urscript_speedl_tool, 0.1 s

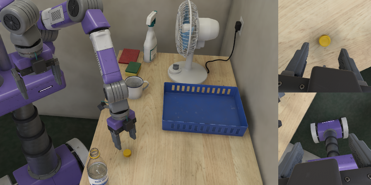R -287 512 619, 0 100 0, -78 0 -63, 94. L -48 798 648, 12 98 -13, -73 0 -68, 62. Camera 872, 0 65 76, 100 0 0

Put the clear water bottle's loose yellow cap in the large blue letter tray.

speedl(in_tool([0.000, 0.000, 0.000, 0.00, 0.00, 0.00]), a=5) # right
rq_move(0) # right
speedl(in_tool([-0.003, 0.001, 0.118, 0.03, 0.03, 0.01]), a=5) # left
rq_move(87) # left
